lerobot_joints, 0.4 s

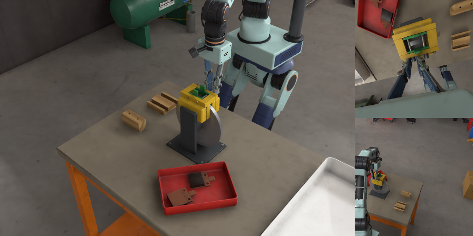R joints -27 28 -5 84 2 67 16, 524 212 1045, 0 0 -100, 9 -100 0, 18. Torso joints 355. Camera 1369 983 1839, -51 -58 -63, -74 67 -2
{"j1.pos": -26.7, "j2.pos": 28.5, "j3.pos": -4.8, "j4.pos": 84.5, "j5.pos": 2.3, "j6.pos": 67.2, "j7.pos": 16.2, "grip.pos": 13, "t1.pos": 354.9}

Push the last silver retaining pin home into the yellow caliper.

{"j1.pos": -27.2, "j2.pos": 20.5, "j3.pos": -4.8, "j4.pos": 91.2, "j5.pos": 1.8, "j6.pos": 68.4, "j7.pos": 16.7, "grip.pos": 42, "t1.pos": 354.9}
